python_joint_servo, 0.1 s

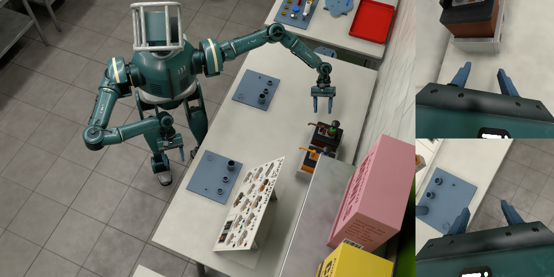R joints 89 28 -98 128 -127 90 102, 407 -58 125, 53 0 -85, 1 -100 0, 70. L joints 60 104 -98 62 -12 51 -126, 304 719 88, 68 -15 -72, -57 -72 -40, 60. Torso joints 369. Base. Camera 1237 -87 1679, -50 11 -86, 25 97 -2
right.servo_j([1.558, 0.481, -1.718, 2.237, -2.220, 1.574, 1.783])
right.gripper.move(0.070)
left.servo_j([1.047, 1.819, -1.702, 1.088, -0.211, 0.883, -2.206])
left.gripper.move(0.060)
torso.move(0.369)
base.move(0.000, 0.000, 0.000)

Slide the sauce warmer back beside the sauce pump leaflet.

left.servo_j([1.056, 1.650, -1.746, 0.841, -0.147, 0.962, -2.238])
